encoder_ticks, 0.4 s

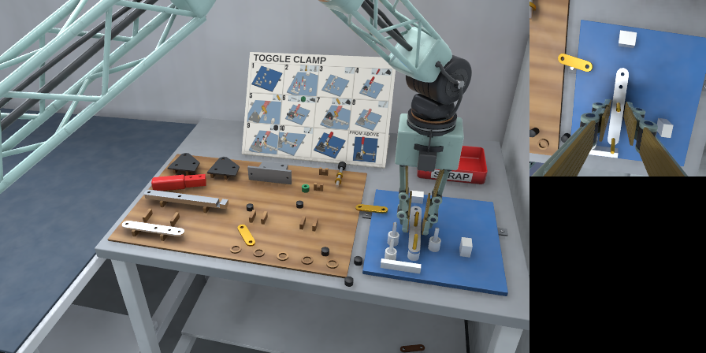R joints 77 57 75 0 48 -44, 245 -923 51, 0 0 -100, -54 -84 0, 29. Torso joints 154. Base. Camera -472 -406 744, 81 -20 -55, -28 -96 -6
2923,2697,2902,2049,2594,1543,29,154,0,0,2048

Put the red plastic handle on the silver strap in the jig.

2923,2690,2901,2049,2603,1543,39,154,0,0,2048
